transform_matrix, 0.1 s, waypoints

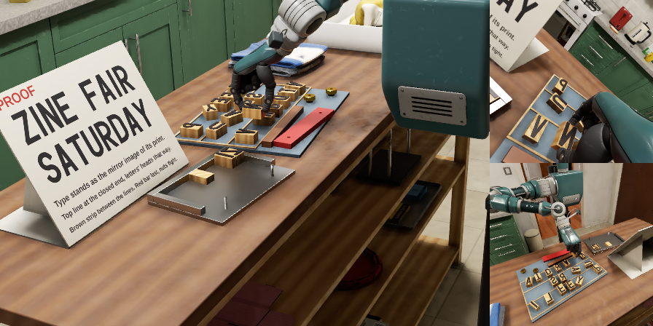R 480 -151 72, 0 0 -100, 99 12 0, 23, tips 15 20 124, 15 72 125, 7 45 63, -10 42 56, -22 42 51. Base. Camera -291 1236 664, 45 -79 -41, -88 -48 -5
matrix: -0.117 0.993 -0.001 0.480 0.993 0.117 0.004 -0.151 0.004 -0.001 -1.000 0.072; gripper: 0.023; thumb: 0.015 0.020 0.124; index: 0.015 0.072 0.125; middle: 0.007 0.045 0.063; ring: -0.010 0.042 0.056; little: -0.022 0.042 0.051
base: 0.000 0.000 0.000

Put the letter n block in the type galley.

matrix: -0.127 0.992 -0.003 0.476 0.992 0.127 0.001 -0.098 0.001 -0.003 -1.000 0.083; gripper: 0.008; thumb: 0.016 0.033 0.122; index: 0.016 0.060 0.123; ring: -0.010 0.043 0.056; little: -0.021 0.041 0.051
